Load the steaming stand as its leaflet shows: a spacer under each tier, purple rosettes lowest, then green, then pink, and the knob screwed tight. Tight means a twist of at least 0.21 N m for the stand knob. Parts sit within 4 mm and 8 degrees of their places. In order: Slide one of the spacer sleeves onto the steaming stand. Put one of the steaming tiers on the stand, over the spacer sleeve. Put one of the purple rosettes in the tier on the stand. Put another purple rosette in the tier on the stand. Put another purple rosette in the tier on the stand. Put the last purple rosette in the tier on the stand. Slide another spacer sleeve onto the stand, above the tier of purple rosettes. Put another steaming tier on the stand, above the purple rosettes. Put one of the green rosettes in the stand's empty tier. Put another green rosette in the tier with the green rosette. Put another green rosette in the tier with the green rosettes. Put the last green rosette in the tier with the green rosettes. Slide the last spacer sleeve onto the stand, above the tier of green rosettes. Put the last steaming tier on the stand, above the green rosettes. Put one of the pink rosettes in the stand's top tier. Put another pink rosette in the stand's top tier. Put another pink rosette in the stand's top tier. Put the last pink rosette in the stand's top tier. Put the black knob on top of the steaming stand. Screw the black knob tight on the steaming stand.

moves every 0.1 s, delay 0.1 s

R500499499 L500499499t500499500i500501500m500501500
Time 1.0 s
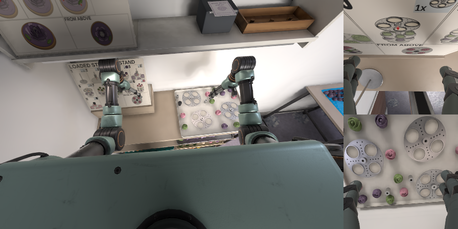C564 R580648356500600500400500494126t500425646i512574647m488574647e582614280 L432648355500600500600500506126t500575645i512426647m488426647e436615279

R498496498503500500500 L502499492503500500500t500491500i500509500m500509500
R495491497507500501500 L505499482507500500500t500488500i500512500m500512500
R492485495513500501500 L509502466511503501500t500489500i500511500m500511500
R490481494517500501500 L512505453514507501500t500492500i500511500m500511500
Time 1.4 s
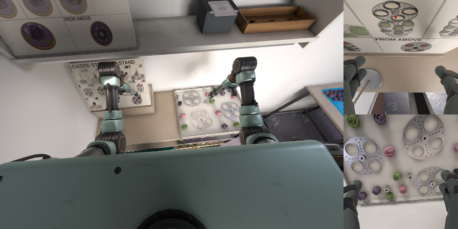C564 R578645356499600509400500494126t500425646i512574647m488574647e584615275 L434649349500600508600500505109t500564646i512438647m488438647e439620269

R489479493519500501500 L510509450511512500500t500493500i500511500m500511500
R488479493519500501500 L506512459505516500500t500494500i500511500m500511500
R487479495519500502500 L502515471499518500500t500494500i500511500m500511500
R486480498520500502500 L500517480495519500500t500494500i500511500m500511500
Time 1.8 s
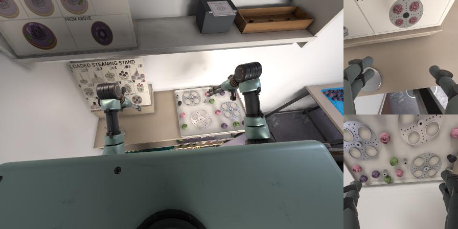C564 R574638356499595533400501494126t500425646i512574647m488574647e588617269 L437653334502598518599501487090t500557646i512449647m488449647e441626253

R487480497520500502500 L499515485493518501500t500493500i500511500m500511500
R487480495520500502500 L498514487492518502500t500492500i500511500m500511500
R488479494520500502500 L498513487492518503500t500491500i500512500m500512500
R488479494520500501500 L498513487492518504500t500491500i500512500m500512500
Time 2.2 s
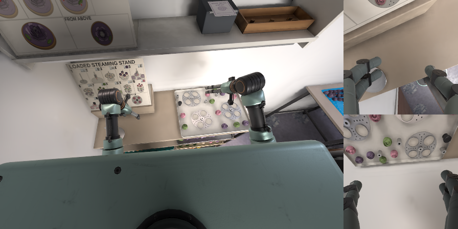C564 R568628354496580560400500494126t500425646i512574647m488574647e593618252 L436660327503600506591500459066t500547646i512464647m488464647e439626247

R488479494520500501500 L498513488493517504500t500491500i500505500m500505500
R487479495520500501500 L498514489493517504500t500490500i500506500m500506500
R487480496520499501500 L498512490494515504500t500489500
R487481496520499502500 L499510492495512504500t500498499i500504499m500504499
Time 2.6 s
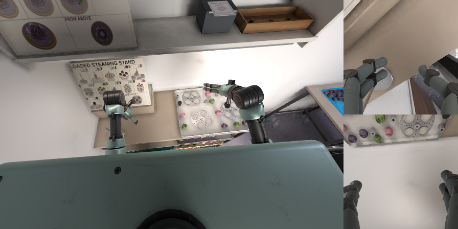C564 R563620354495560580400500494126t500425646i512574647m488574647e591620240 L436666323498600497579500439046t500535646i512472647m488472647e442626247

R489483496517500502500 L499505494497507502500t500490498i500509498m500509498
R492486496513500501500 L500501497499503501500t500497499i500501499m500501499
R495491497509500500500 Lt500490498i500505499m500506499
Lt500499501i500496501m500496501
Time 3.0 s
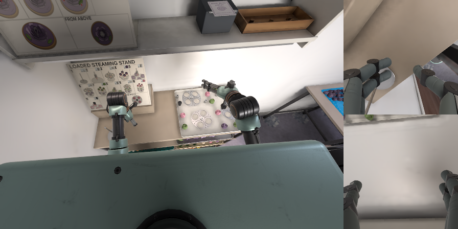C564 R559614353494544590400500494126t500425646i512574647m488574647e586621232 L435667321495600494575500433035t500529645i512476646m488476646e444626247

Lt500500501
hold
hold
hold
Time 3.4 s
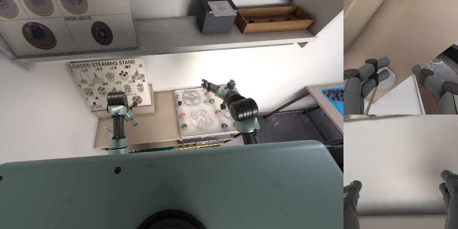C564 R559614353494542590400500494126t500425646i512574647m488574647e584621230 L435667321495600494575500434037t500528646i512473647m488473647e444626247

hold
R499498497 L499499498
L499499498
hold
hold
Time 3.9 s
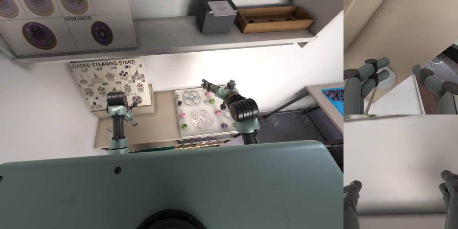C564 R559614352494542590400500494126t500425646i512574647m488574647e585621230 L435667321495600494575500434037t500528646i512473647m488473647e444626247

hold
B500498497
B501494488
B503487476
B504481463
B505475452
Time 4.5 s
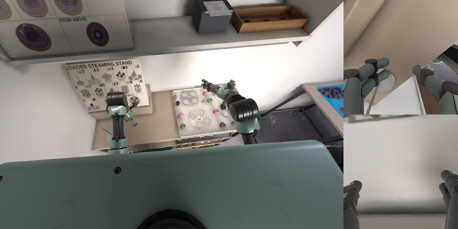C564 R560613352495542590400500494126t500425646i512574647m488574647e586621231 L436667321496600494575500434038t500528646i512473647m488473647e445626247

B505469441
B506464433
B506461428
B506458420
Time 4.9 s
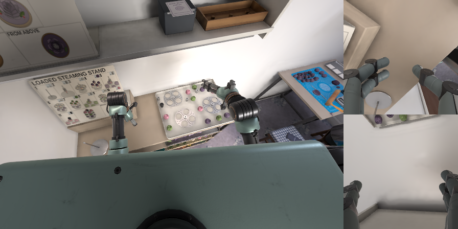C564 R559614352494542590400500494126t500425646i512574647m488574647e587621228 L436667321495600494575500434038t500528646i512473647m488473647e447626249

B506458419
B506457418
B506457418
B506459422
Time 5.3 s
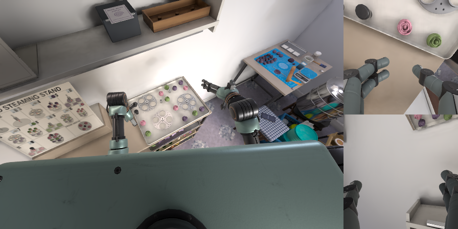C564 R559614352494542590400500494126t500425646i512574647m488574647e585621230 L435667321495600494575500434038t500528646i512473647m488473647e444626247

B506462427
B506465435
B505470443
B504476454
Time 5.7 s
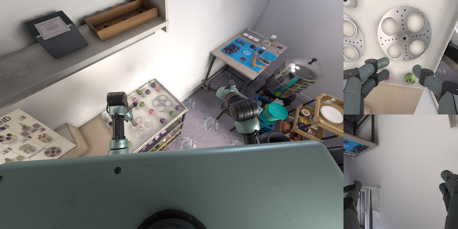C564 R559614352494542590400500494126t500425646i512574647m488574647e584621230 L435667321495600494575500434038t500528646i512473647m488473647e443626246

B503482465
B503488476
hold
hold
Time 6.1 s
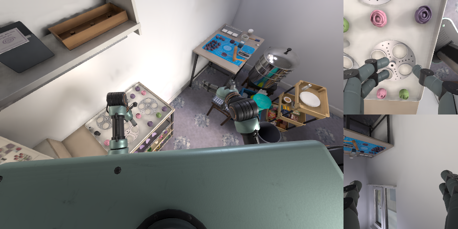C564 R559614352494542590400500494126t500425646i512574647m488574647e583621230 L435667321495600494575500434038t500528646i512473647m488473647e443626247

hold
hold
hold
hold
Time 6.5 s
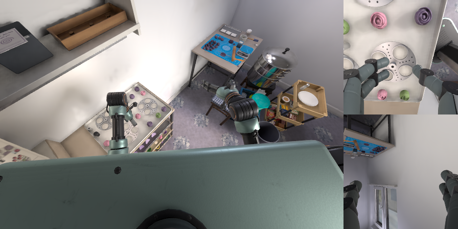C564 R559613352494542590400500494126t500425646i512574647m488574647e585621230 L436667321495600494575500434038t500528646i512473647m488473647e445626247

hold
hold
hold
L490501506500504500500
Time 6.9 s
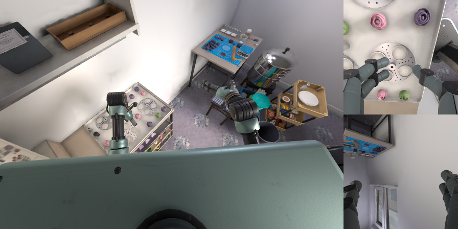C564 R559614352494542590400500494126t500425646i512574647m488574647e584621230 L435667321495600494575500434038t500528646i512473647m488473647e444626247

L480504515500509500500
L470506525499513501500
L464508530499516501500
L461508532499518501500
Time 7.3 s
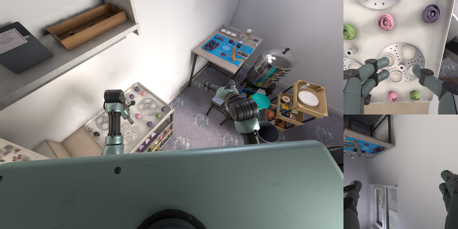C564 R559614353494542590400500494126t500425646i512574647m488574647e584621230 L427669329493600494565500424038t500528646i512473647m488473647e433625256

L459508532500519501500
L461508531500518501500
L462507530500517502500
L470505525500514502500
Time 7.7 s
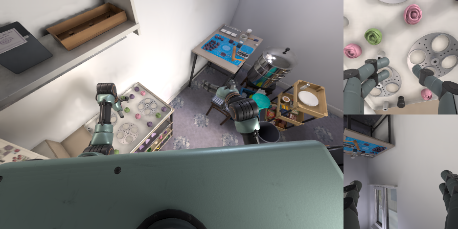C564 R559614352494542590400500494126t500425646i512574647m488574647e585621230 L411673342491599495543499410038t500528646i512473647m488473647e423619268

L478504518501510501500
L489502509501505500500
hold
hold
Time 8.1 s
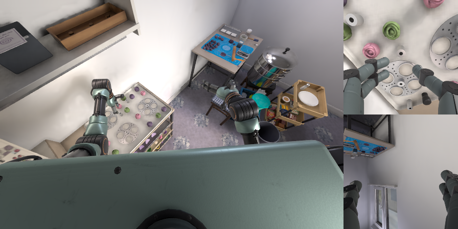C564 R559614352494542590400500494126t500425646i512574647m488574647e585621230 L403675349489599496532499405038t500528646i512473647m488473647e420616272

hold
hold
hold
hold
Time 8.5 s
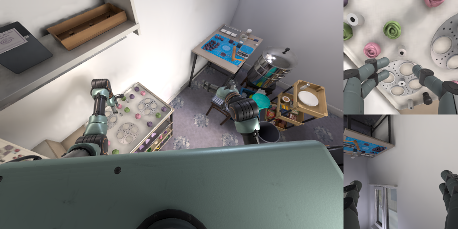C564 R559614352494542590400500494126t500425646i512574647m488574647e585621230 L403675349489599496532500405038t500528646i512473647m488473647e420616272

L501500499
hold
hold
hold
L501512499500501501500
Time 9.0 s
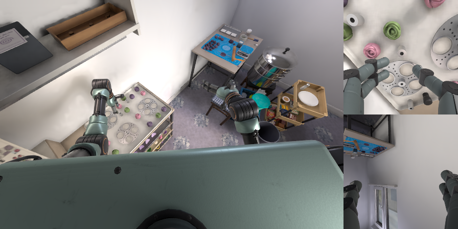C564 R559614352494542590400500494126t500425646i512574647m488574647e585621230 L403675349489599496532500405038t500528646i512473647m488473647e420616272

L501525499
L501533498
L501532499
L501528499
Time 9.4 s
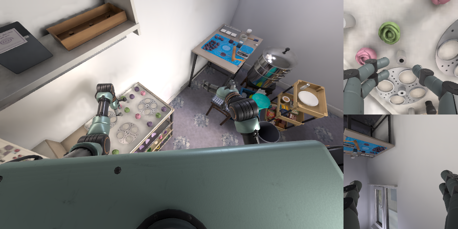C564 R559614352494542590400500494126t500425646i512574647m488574647e585621230 L403687349488599496531500405038t500528646i512473647m488473647e422616274

L500521499
L500512499
hold
L500499499
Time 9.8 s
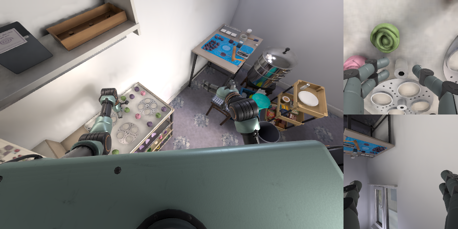C564 R559614352494542590400500494126t500425646i512574647m488574647e585621230 L403693349488599496531500405038t500528646i512473647m488473647e423616275

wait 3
Lt500492500i500508500m500508500
Lt500488500i500512500m500512500
Lt500488500i500512500m500512500
Lt500496499i500504499m500504499
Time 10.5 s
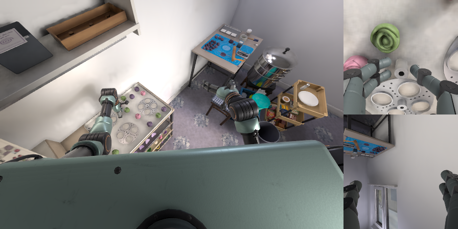C564 R559614352494542590400500494126t500425646i512574647m488574647e585621230 L403693349488599496531500405021t500520646i512481647m488481647e423616275

Lt500497500i500503500m500503500
Lt500495498i500503499m500504499
Lt500489496i500508497m500509497
Lt500484493i500513495m500513495
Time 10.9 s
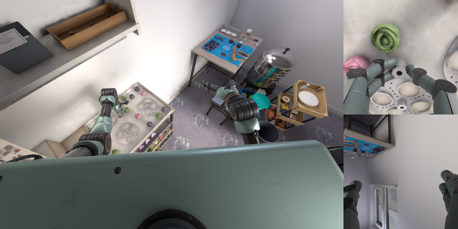C564 R559614352494542590400500494126t500425646i512574647m488574647e585621230 L403693349488599496531500405014t500516645i512485646m488485647e423616275

L500493499
L500482499
L500471496500501500500m500510496
L499464491500503500500t500487494i500511496
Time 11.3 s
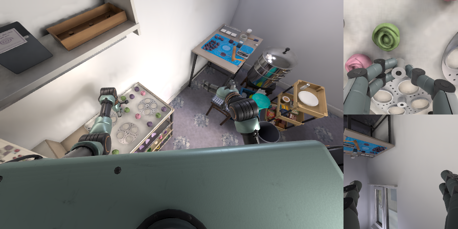C564 R559614352494542590400500494126t500425646i512574647m488574647e585621230 L403689349488599496531500405010t500514644i512486646m488487646e422617273

L498460483500507500500t500488495
L496458474500511500500i500510496m500509496
L496464472499512500500
L497473477499510500500
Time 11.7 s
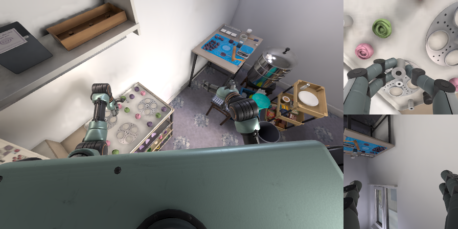C564 R559614352494542590400500494126t500425646i512574647m488574647e585621230 L402675343487599498522501402010t500514644i512486646m488487646e419619265

L498484485499506499500
L499492493
L500497499500501500500
hold
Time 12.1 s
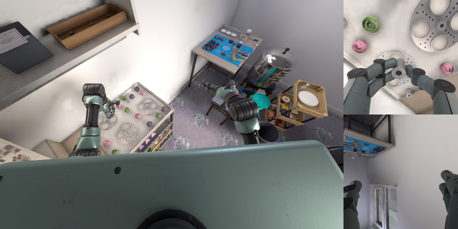C564 R559614352494542590400500494126t500425646i512574647m488574647e585621230 L401667337488599498512500401010t500514644i512486646m488487646e415620259

L500499499500500500500
B499501503
L500499498 B494503512
B488505524
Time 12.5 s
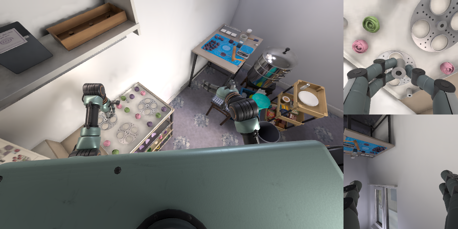C564 R559614352494542590400500494126t500425646i512574647m488574647e584621230 L401667336488599498512500401010t500514644i512486646m488487646e414620257

B481508538
B475510550
B470512560
B466513569
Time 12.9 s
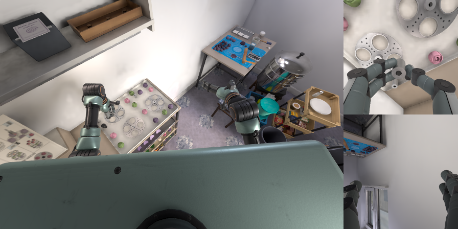C564 R559614351494542590400500494126t500425646i512574647m488574647e584621228 L401667336488599498512500401010t500514644i512486646m488487646e414620257

L500499499 B463515575
B462515578
B461515580
B460515581
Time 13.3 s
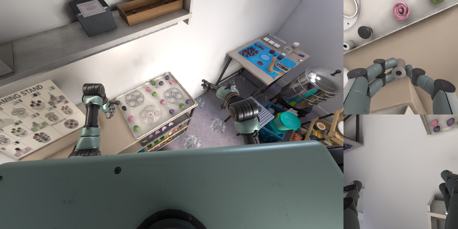C564 R559613352494542590400500494126t500425646i512574647m488574647e584621230 L401667336488599498512500401010t500514644i512486646m488487646e413620254

B461515578
B465513571
B469512564
B474510553
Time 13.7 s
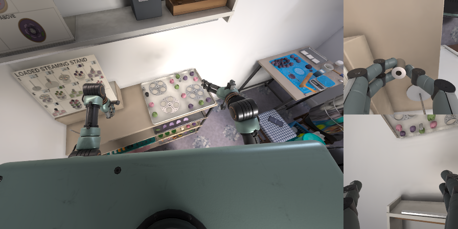C564 R560613352495542591400500494126t500425646i512574647m488574647e585621231 L402667337488599499512500401010t500514644i512486646m488487646e414620256

B479509543
B486506530
B493503516
hold
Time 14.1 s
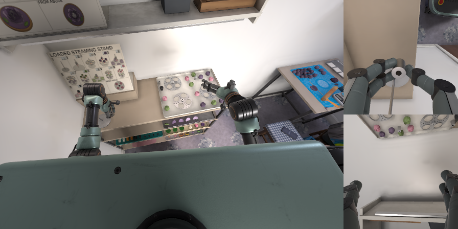C564 R559613353495542591400500494126t500425646i512574647m488574647e585621231 L402667337488599499512500401010t500514644i512486646m488487646e415620260

hold
hold
Li500511496m500509497
hold
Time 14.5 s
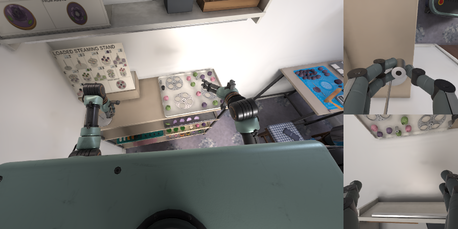C564 R559614352494542590400500494126t500425646i512574647m488574647e584621230 L401667337488599498512500401010t500514644i512486646m488487646e414620259

hold
hold
hold
hold
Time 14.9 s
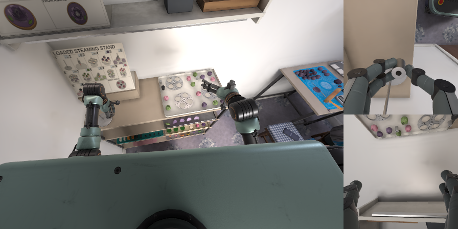C564 R559613352494542590400500494126t500425646i512574647m488574647e585621230 L401667337488599499512500401010t500514644i512486646m488487646e415620259

hold
L492493500500504500500
L483487500500508500500
L473480502500512500500
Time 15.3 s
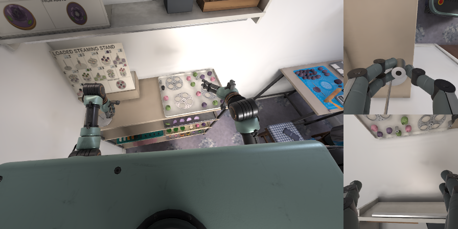C564 R559614352494542590400500494126t500425646i512574647m488574647e584621230 L399665337488599499509500400010t500514644i512486646m488487646e411619259

L468477503500514500500
L463473504500516500500
L462473503500517500500
L464474503500516500500
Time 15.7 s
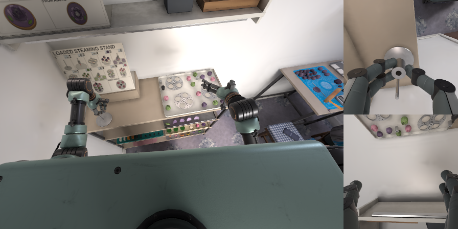C564 R559614352494542590400500494126t500425646i512574647m488574647e585621230 L386656339488599501488500401010t500514644i512486646m488487646e399612260

L465475503500516500500
L472479503501513500500
L481485501500509500500
L490491500
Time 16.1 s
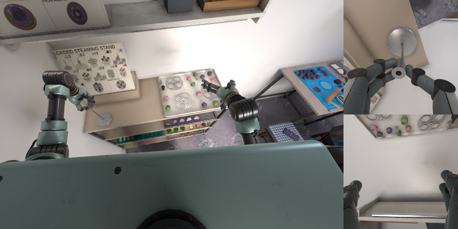C564 R559614352494542590400500494126t500425646i512574647m488574647e585621230 L374648340488599504470500405010t500514644i512486646m488487646e391606261

hold
hold
hold
hold
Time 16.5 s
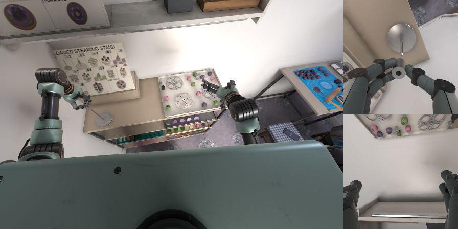C564 R559614352494542590400500494126t500425646i512574647m488574647e585621230 L371646341489599504466500406010t500514644i512486646m488487646e389605261

hold
L501499498
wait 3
L499507497502501497500
L498514495502501495500
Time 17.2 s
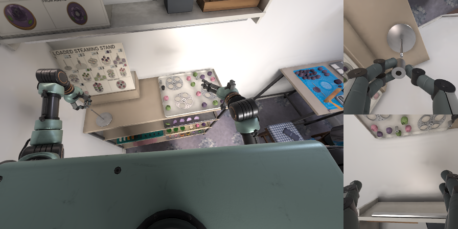C564 R559614352494542590400500494126t500425646i512574647m488574647e585621230 L372646340488599504466500406010t500514644i512486646m488487646e389605261

L498516495502500496500
L499512497501500498500
L500506499501500499500
hold
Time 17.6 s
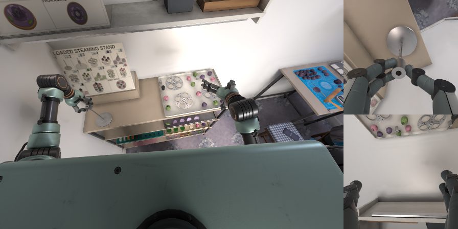C564 R559613352494542590400500494126t500425646i512574647m488574647e585621230 L371653339494600506465504406010t500514644i512486646m488487646e388605258

L501499499
hold
hold
L501501499
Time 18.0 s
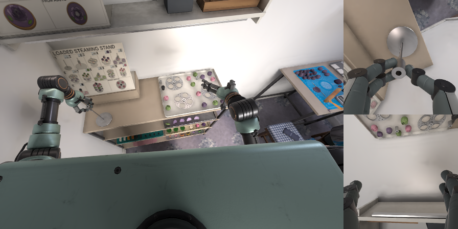C564 R559614352494542590400500494126t500425646i512574647m488574647e585621230 L371653339494600506466504406010t500514644i512486646m488487646e388605258

L501503499
L501505499
L501505499
hold
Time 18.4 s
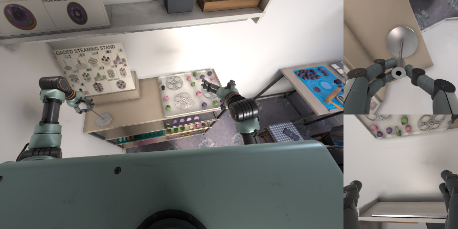C564 R559614352494542590400500494126t500425646i512574647m488574647e585621230 L371655339494600506466504406010t500514644i512486646m488487646e388605258

L501500498
hold
hold
L501507499500500501500
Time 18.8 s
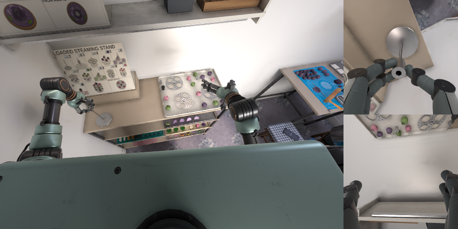C564 R559614352494542590400500494126t500425646i512574647m488574647e585621230 L371656339494600507466504406010t500514644i512486646m488487646e389605257

L501514499501500503500
L502516498502500506500
L502513498503500508500
L503511498503500509500
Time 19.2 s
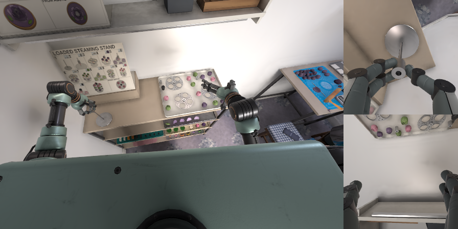C564 R559614352494542590400500494126t500425646i512574647m488574647e585621230 L371661339488599508465504406010t500514644i512486646m488487646e391608256

L503511498503500509500
L503512498504500509500t500489496
L502512498504500509500
L502511498503500510500
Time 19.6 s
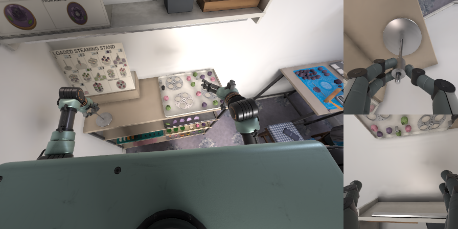C564 R559614352494542590400500494126t500425646i512574647m488574647e585621230 L371666339476596513465504406010t500514645i512486646m488486646e395612253

L502513498503500509500i500510496
L502520498502500507500t500490496m500509496
L501527499502500505500t500491496i500509497m500508496
L501532499
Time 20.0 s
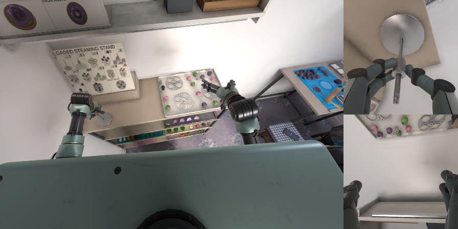C564 R559614352494542590400500494126t500425646i512574647m488574647e585621230 L371675339465592516465503407011t500514645i512486645m488486646e403617251

L500533499
L500531499t500490496
L500530499
L501523499t500489495i500510496m500510496
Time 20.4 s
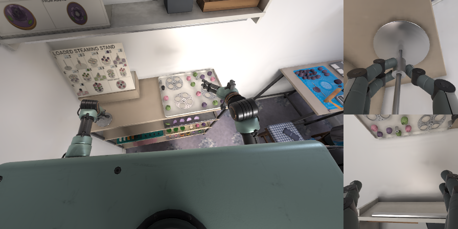C564 R559614352494542590400500494126t500425646i512574647m488574647e585621230 L371688339465592517465504407011t500514645i512486646m488486646e407619253

L501515499
L501507499
Lt500488495
Lt500487495i500511497m500511496
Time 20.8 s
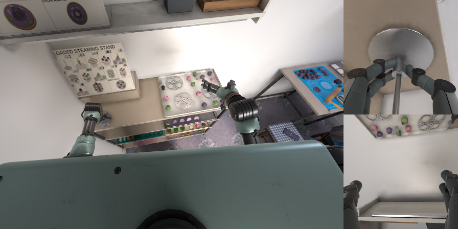C564 R559614352494542590400500494126t500425646i512574647m488574647e585621230 L371692339465592517465504407011t500514645i512486645m488486646e409619254

Li500511496m500511495
Lt500490496i500509497m500509496
Lt500497499i500503499m500503499
Lt500501500i500499500m500499500
Lt500502500i500498500m500498500
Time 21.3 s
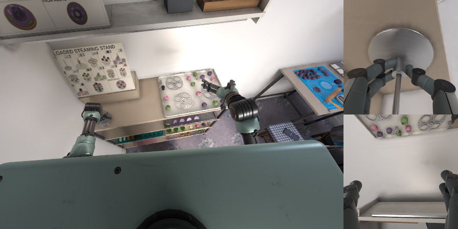C564 R559614352494542590400500494126t500425646i512574647m488574647e585621230 L372692339465592517465504407012t500515645i512486645m488486647e409619254

L500499499t500503500i500496500m500497500
Lt500504500i500495500m500496500
Lt500506500i500493501m500493500
Li500495501m500495500
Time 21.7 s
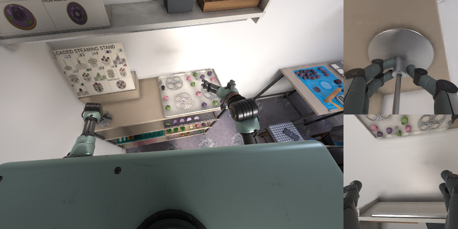C564 R559614352494542590400500494126t500425646i512574647m488574647e585621230 L371693339465592517465504407018t500518645i512483645m488483647e409619254

hold
hold
L500497499t500501500
L500489499
